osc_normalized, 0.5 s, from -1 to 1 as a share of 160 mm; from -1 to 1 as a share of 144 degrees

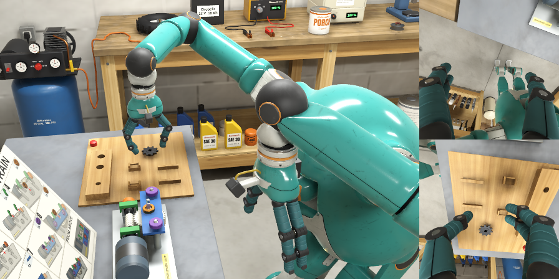R 440 -279 108, -1 1 -100, 99 -12 -1, 57, tips 0 -38 146, 12 37 146, -12 36 147. L 394 266 228, 0 0 -100, 0 -100 0, 126, tips 0 75 145, 12 -74 147, -12 -74 147. Base. Camera 716 741 742, -35 -79 -51, -91 41 -1

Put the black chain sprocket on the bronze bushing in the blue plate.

[-0.182, -0.558, -0.236, 0.000, 0.001, 0.013, 0.08, 0.000, 0.000, 0.000, 0.000, 0.000, 0.000, 0.000, 0.000, 0.000, 0.000, 0.000, 0.000, 0.000, 0.000, 0.000, -1.00, 0.000, 0.000, 0.000, 0.000, 0.000, 0.000, 0.000, 0.000, 0.000, 0.000, 0.000, 0.000]
